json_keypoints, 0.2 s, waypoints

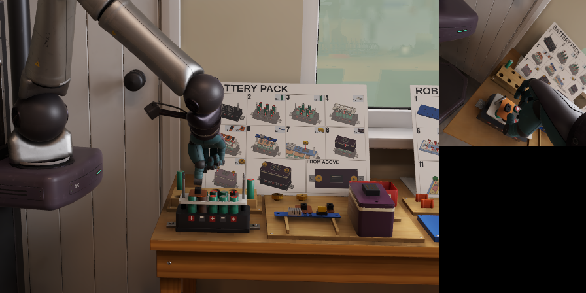R 418 -1 90, 0 0 -100, -17 99 0, 21, tips 16 22 106, 17 72 108, 6 43 74, -10 41 66, -22 39 59. Base. Camera 734 -1326 475, -20 96 -22, 98 20 1
{"arm": {"points": [418.8, -1.2, 209.6, 421.8, -21.2, 89.5, 414.9, 19.3, 89.7], "thumb": [16.1, 21.7, 106.5], "index": [16.5, 72.4, 107.9], "middle": [6.4, 43.1, 73.7], "ring": [-9.9, 40.7, 65.5], "little": [-21.8, 39.5, 59.1]}, "base": [0.0, 0.0, 0.000]}

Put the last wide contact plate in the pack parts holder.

{"arm": {"points": [418.8, -1.1, 186.2, 421.8, -19.6, 66.2, 415.4, 18.0, 66.3], "thumb": [17.1, 22.6, 106.5], "index": [17.4, 68.0, 107.9], "middle": [6.4, 43.3, 73.4], "little": [-21.6, 39.5, 59.2]}}
